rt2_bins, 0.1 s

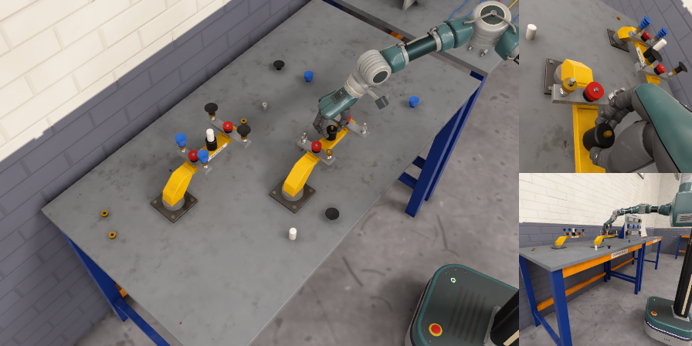R 658 28 995, 0 3 -100, 69 72 2, 25, tips 14 25 125, 24 65 126, 7 65 125, -10 43 56, -22 42 50. Base. Camera 361 972 2155, 29 -50 -82, -88 -48 -2

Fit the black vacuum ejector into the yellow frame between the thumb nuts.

0 128 128 127 128 128 128 229 129 134 126 128 125 127 128 125 127 128 127 129 128 128 129 128 128 128
